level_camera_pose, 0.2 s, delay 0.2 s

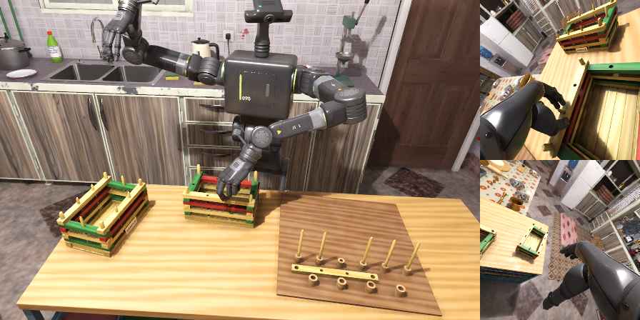R -397 304 1163, 0 100 0, -39 0 -92, 96, tips 15 -12 123, 21 106 124, 4 106 125, -13 107 122, -28 104 102. L -23 677 847, -4 100 0, 79 3 62, 25, tips 15 -27 124, 24 -67 125, 6 -67 125, -10 -40 66, -21 -39 59. Base. Camera 806, 1 54 84, 100 -2 0
R401576541500600500461500408096t500500500i500500500m500500500r500500500l500500500 L494669462496600500579503562025t500500500i500500500m500500500r500500500l500500500 B500500500

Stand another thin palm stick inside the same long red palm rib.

L494663462496600500579503562025i500499500
